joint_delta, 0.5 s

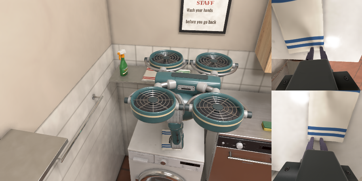R joints -50 -8 15 115 7 -66 -118, 32 -235 890, -1 0 -100, 99 16 -1, 20. L joints -7 0 -87 83 -7 -82 6, -5 -43 885, 0 0 -100, -99 -15 0, 20. Torso joints 785. Camera -40 1141 2225, 23 -79 -56, -97 -25 -5

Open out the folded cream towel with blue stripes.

R513498513423510563487500 L500487499438499549503500
